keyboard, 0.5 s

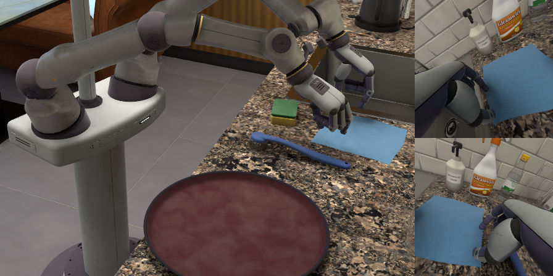R 327 645 1155, 23 96 17, 73 -5 -68, 19, tips 16 22 137, 25 80 138, 5 36 98, -11 31 88. L 412 646 1309, -5 99 -9, -95 -2 33, 20, tips 17 -22 137, 25 -80 138, 6 -36 98, -11 -30 88. Camera 694, 2 51 86, 100 -4 0

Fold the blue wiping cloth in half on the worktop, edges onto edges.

R> a2 f20 w2 k1 q3 j2 L> a3 f22 s7 i1 e1 j1
